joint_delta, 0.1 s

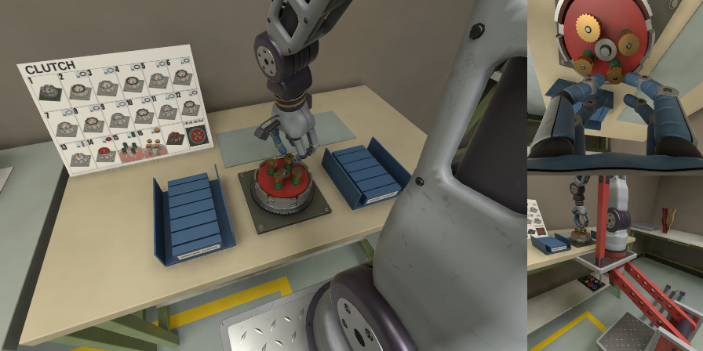R joints -1 7 135 -21 36 -3, 658 -44 986, 8 -20 -98, 94 35 0, 26, tips 18 -21 147, 18 21 147, -18 21 147, -18 -20 147. Torso joints 406. Base. Head -19 49. Camera 287 165 1374, 62 -21 -76, -32 -95 0

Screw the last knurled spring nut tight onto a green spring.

R517483522532437201499t500500500i500500500m500499500r500501500
